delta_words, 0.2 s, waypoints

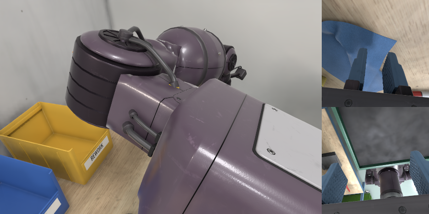R 587 298 365, 0 100 0, 93 0 -36, 94. L 105 423 531, 0 100 1, 47 1 -88, 26. Camera 1385, -6 57 82, 99 11 0

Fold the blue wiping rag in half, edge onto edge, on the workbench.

R right 0 L down 1 tipaway 0
